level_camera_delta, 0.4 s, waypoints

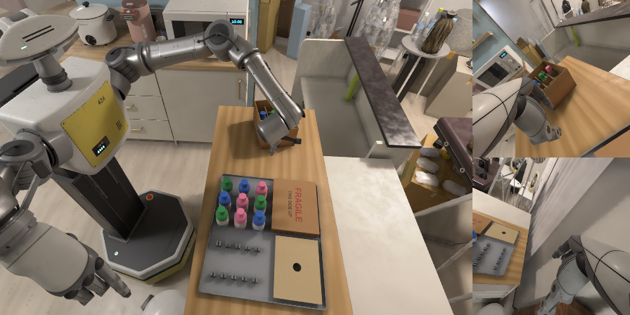R -238 470 115, 0 100 0, 88 0 -48, 71, tips 9 -10 133, 17 108 136, 6 47 81, -11 43 72. L 140 748 647, 1 100 1, -17 1 -99, 23, tips 14 -24 134, 17 -78 135, 7 -47 80, -11 -43 71. Base. Camera 900, 0 78 62, 100 0 0

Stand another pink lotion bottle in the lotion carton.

R500500500500500500501t500500500i500505499m500500501r500500500 L452509356500501501500t501500500i500500500m500500500r500499499 B500500500
